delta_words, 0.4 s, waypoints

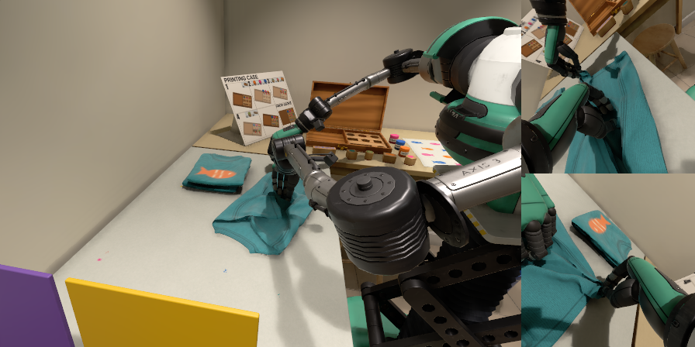R 83 396 849, -9 100 0, -100 -9 -2, 0, tips 14 44 121, 18 57 125, 4 54 125, -13 51 122, -27 53 109. L 103 423 669, -1 100 1, -14 1 -99, 18, tips 15 -31 124, 21 -64 125, 4 -64 125, -13 -59 122, -27 -61 109. Base. Camera 438, 2 47 88, 100 -5 0

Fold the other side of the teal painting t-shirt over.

R right 11 down 8 near 5 cw 9t505526486i502481492m500492495r500500500l500500500 L right 1 down 3 near 1 tipaway 0 open 1t500502501i500500500l500500500 B500500500
